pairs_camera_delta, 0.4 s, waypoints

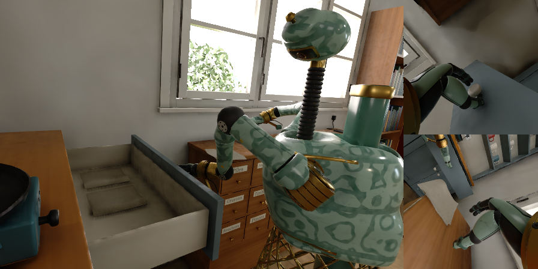R 217 -6 1166, -54 77 33, -79 -34 -51, 72, tips 13 -3 104, 18 82 105, 4 82 105. L -110 145 802, -97 22 -10, 15 23 -96, 42, tips 13 -12 104, 14 -68 106, 3 -66 105. Camera 1088, 7 -97 -22

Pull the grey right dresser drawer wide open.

R: position x=+0 y=+0 z=+0 grip=+1 thumb thumb_x=+0 thumb_y=+0 thumb_z=+0 index index_x=+0 index_y=+0 index_z=+0 middle middle_x=+0 middle_y=+0 middle_z=+0 | L: position x=+13 y=-3 z=+2 rotation rx=-0.1 ry=+0.4 rz=+0.0 grip=+5 thumb thumb_x=+0 thumb_y=+3 thumb_z=+0 index index_x=+3 index_y=-1 index_z=+0 middle middle_x=+0 middle_y=-3 middle_z=+0
